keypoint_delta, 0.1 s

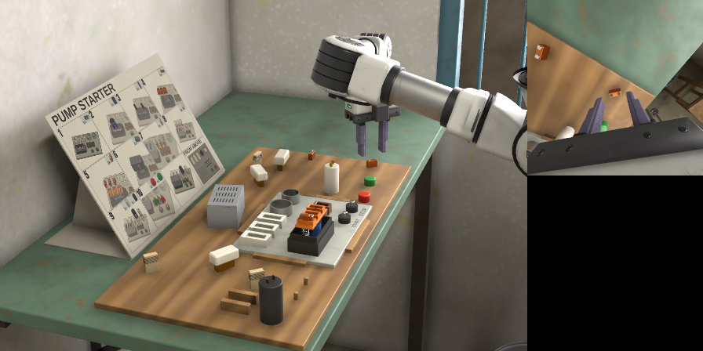R 219 734 1767, 1 100 0, 93 -1 38, 40. Camera 791, -1 41 91, 100 3 0

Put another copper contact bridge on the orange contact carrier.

R499503500501501500501501500
